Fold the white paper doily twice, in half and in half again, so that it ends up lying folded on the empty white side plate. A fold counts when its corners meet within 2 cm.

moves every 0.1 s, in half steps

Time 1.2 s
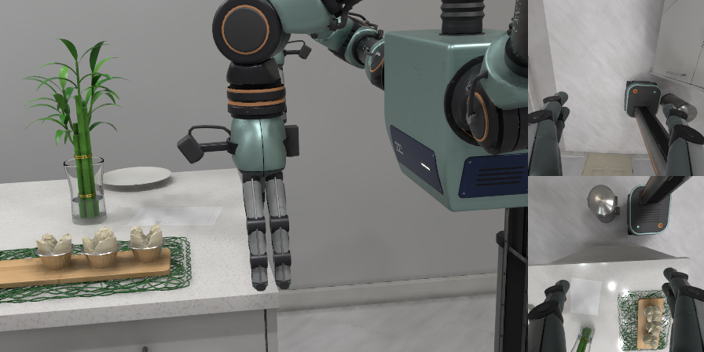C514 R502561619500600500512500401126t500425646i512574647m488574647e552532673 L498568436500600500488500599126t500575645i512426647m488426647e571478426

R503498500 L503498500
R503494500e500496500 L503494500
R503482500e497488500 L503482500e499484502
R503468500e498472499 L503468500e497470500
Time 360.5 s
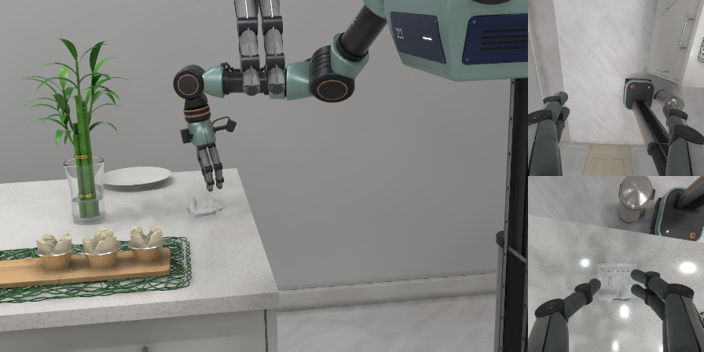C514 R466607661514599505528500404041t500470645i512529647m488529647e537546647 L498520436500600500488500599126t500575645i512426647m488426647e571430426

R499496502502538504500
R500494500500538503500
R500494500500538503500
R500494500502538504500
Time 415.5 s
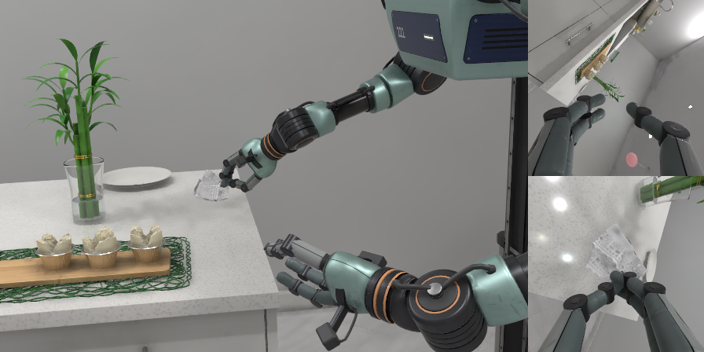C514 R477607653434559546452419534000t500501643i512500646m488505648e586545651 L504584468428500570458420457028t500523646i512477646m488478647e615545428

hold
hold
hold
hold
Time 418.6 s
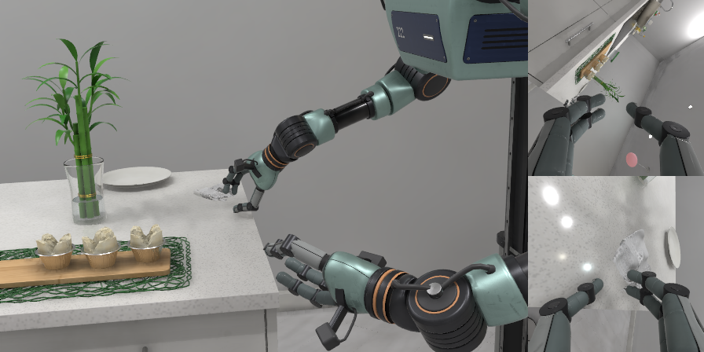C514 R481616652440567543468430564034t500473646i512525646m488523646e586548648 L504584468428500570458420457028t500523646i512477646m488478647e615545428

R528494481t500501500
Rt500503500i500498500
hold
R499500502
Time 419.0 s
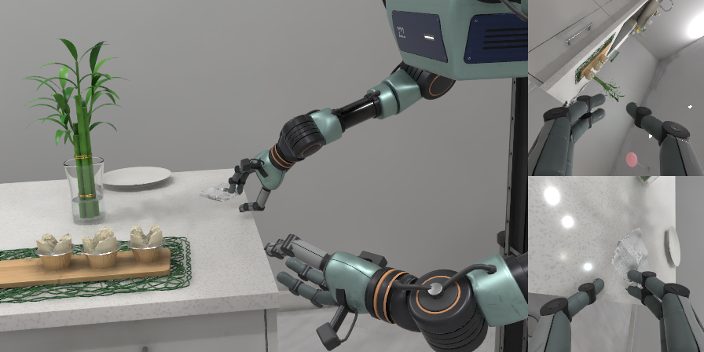C514 R483615650439567543468430564031t500475645i512524646m488524646e589547648 L504584468428500570458420457028t500523646i512477646m488478647e615545428

hold
hold
hold
R500500500
hold
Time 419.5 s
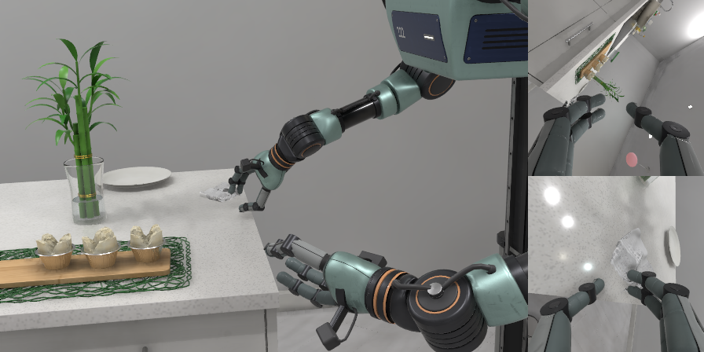C514 R483615650439567543468430564031t500475645i512523646m488524646e589547648 L504584468428500570458420457028t500523646i512477646m488478647e615545428

hold
hold
R497498503498496493500
R496498505496490486500
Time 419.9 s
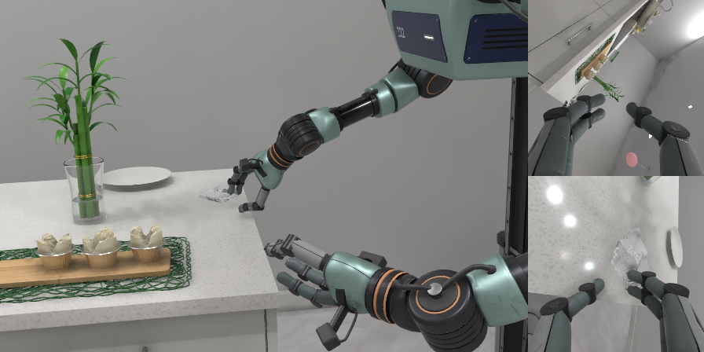C514 R483615651441569541464432564031t500475645i512523646m488524646e588546649 L504584468428500570458420457028t500523646i512477646m488478647e615545428

R495498506494488485500
R495500506493490484500
R495500506494490482500
R495498506495490483500
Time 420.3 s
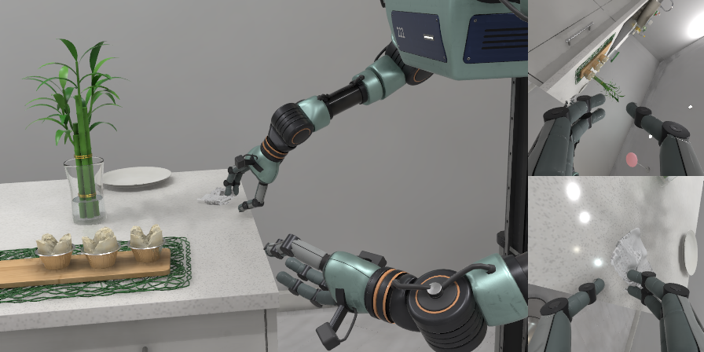C514 R482616652447578533451440563031t500475645i512523646m488524646e582540657 L504584468428500570458420457028t500523646i512477646m488478647e615545428

R496498505495488483500
R496500505493488484500
R496500505493490484500
R498500506495490483500
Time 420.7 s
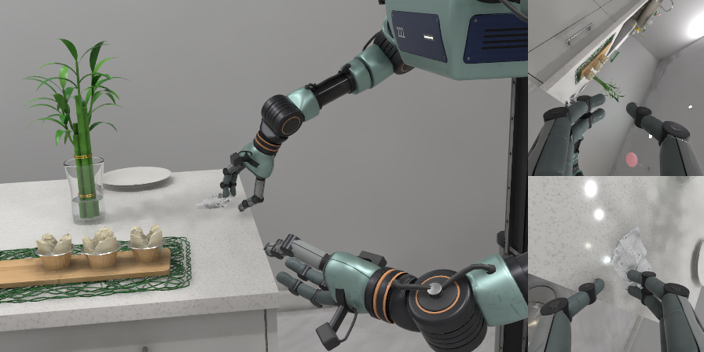C514 R481616653455585525440450562031t500475645i512523646m488524646e576534662 L504584468428500570458420457028t500523646i512477646m488478647e615545428

R496500505495490483500
R496500505494490482500
R496500505494488482500
R496500505494488485500
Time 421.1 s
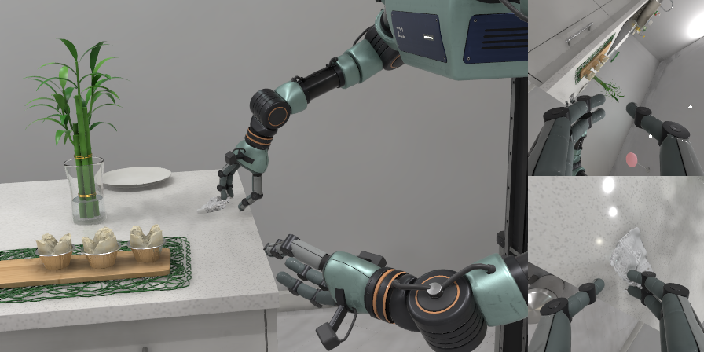C514 R480617654464592518429461558031t500475645i512523646m488524646e571532664 L504584468428500570458420457028t500523646i512477646m488478647e615545428

R498500506494490485500
R498500506495490483500
R496500505495490483500
R496500505494490482500
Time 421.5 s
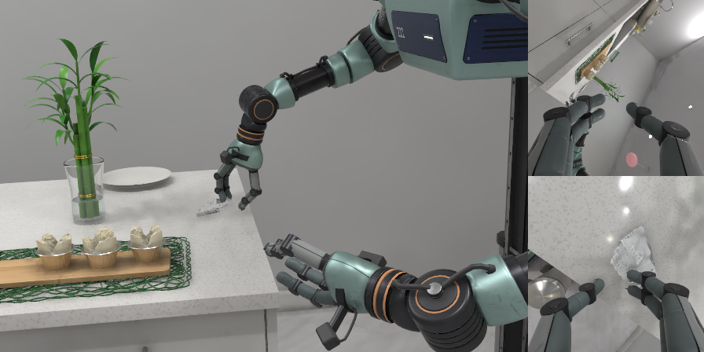C514 R479617655474596512420472554031t500475645i512523646m488524646e568533663 L504584468428500570458420457028t500523646i512477646m488478647e615545428

R496500505495488483500
R497502503494488485500
R497502503494490485500
R496500505495490483500
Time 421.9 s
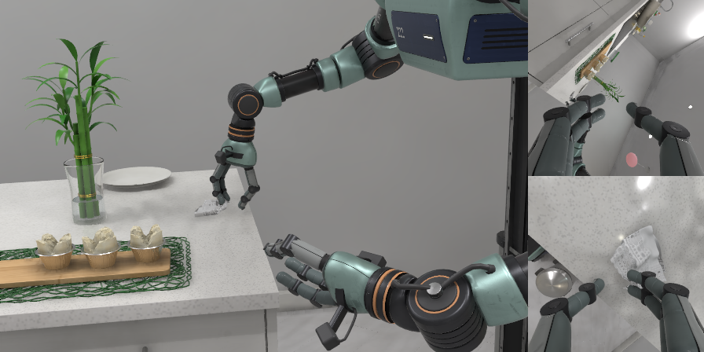C514 R479618656485599506414484548031t500475645i512523646m488524646e563537661 L504584468428500570458420457028t500523646i512477646m488478647e615545428

R496500505495490483500i500501501
R496500505495490483500m500500501
R496502505494490485500
R496502505495488483500
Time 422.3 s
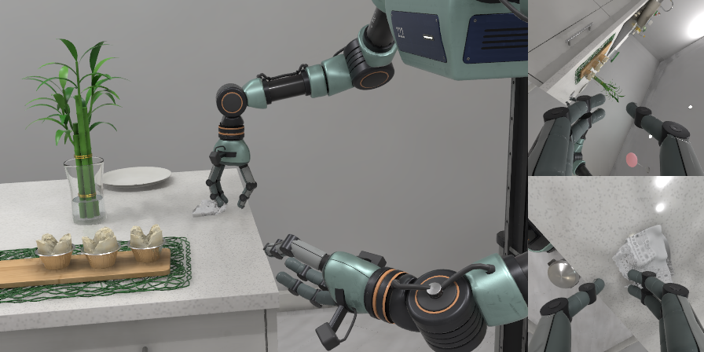C514 R478619657497600501409497541031t500475645i512524647m488524647e558542657 L504584468428500570458420457028t500523646i512477646m488478647e615544428

R496502505495488483500m500499500
R496502505495490483500i500499499
R499504502504494488500
R500506497515498491500
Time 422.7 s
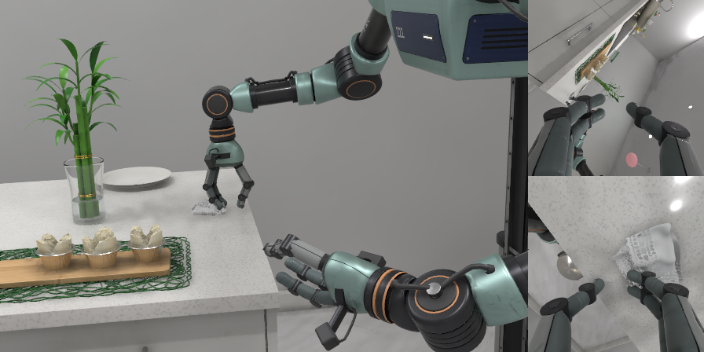C514 R477620657508600501407507536030t500475645i512523646m488523647e551547651 L504584468428500570458420457028t500523646i512477646m488478647e615544428

R499504494522498492500
R499502494529498490500
R499500492534498489500
R498498490536498488500
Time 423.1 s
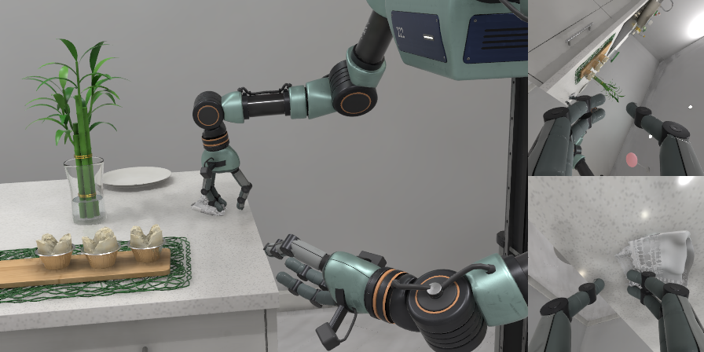C514 R477620657515597519407507536030t500475645i512523646m488523647e547554642 L504584468428500570458420457028t500523646i512477646m488478647e615544428

R498498490536498488500i500501501
R499500492536496488500
R501500493536496488500
R499502492537498486500
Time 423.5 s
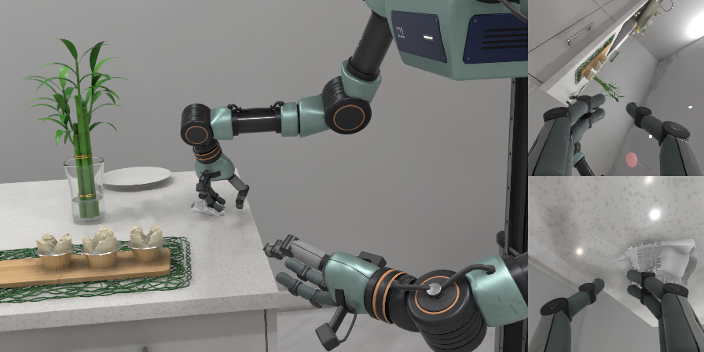C514 R476620655524585546407507536030t500475645i512523647m488523647e542561629 L504584468428500570458420457028t500523646i512477646m488478647e615544428

R499502492537498486500i500502501
R499502492534496486500
R501502496520498491500
hold
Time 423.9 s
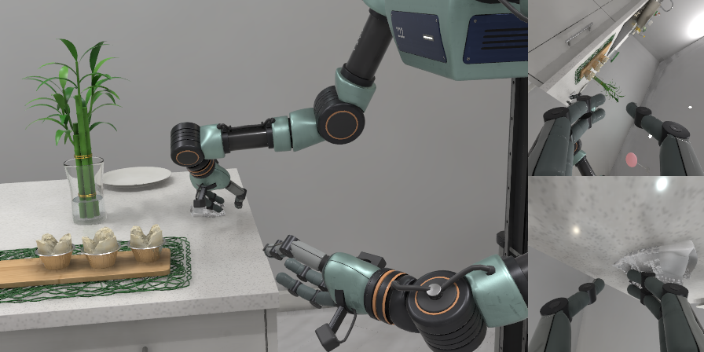C514 R476619654530573562407507536030t500475645i512523647m488523647e537564617 L504584467428500570458420457028t500523646i512477646m488478647e615545428

hold
R503494503i500502500
R503482500496500502500
R502470501485500506500i500501500
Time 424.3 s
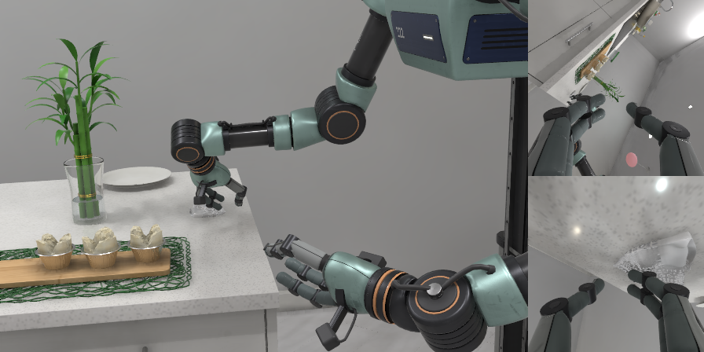C514 R476618654529574561407507536031t500475645i512525647m488523647e537564617 L504584468428500570458420457028t500523646i512477646m488478647e615544428

R501464506477500510500t500499500m500501500
R500470510471498510500
R496476515468496510500t500498500i500501499m500503499
R495482516467492512500
